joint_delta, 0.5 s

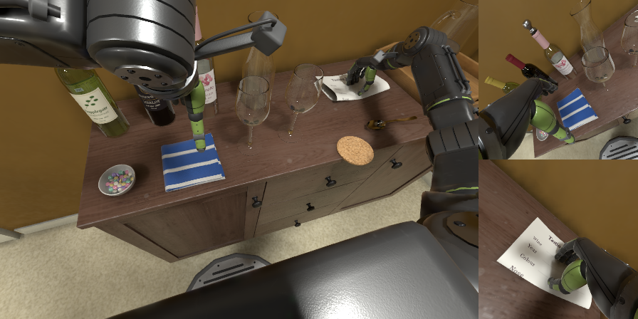R joints 50 56 -21 52 66 -66 -24, 564 -579 15, 0 -1 -100, 100 3 0, 42, tips 15 18 124, 21 75 126, 4 75 125, -12 75 122, -28 78 110. L joints 119 16 -88 121 83 -94 105, 360 -17 210, 0 0 -100, -100 0 0, 96, tips 15 12 123, 21 -106 124, 4 -106 125, -13 -107 122, -28 -104 102. Torso joints 317. Camera 89 -21 473, 53 -15 -83, -28 -96 0

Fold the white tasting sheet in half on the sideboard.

R489530521554528468499499t501501500i500501500m500500500r500500500l500500500 L501500501501501500501500
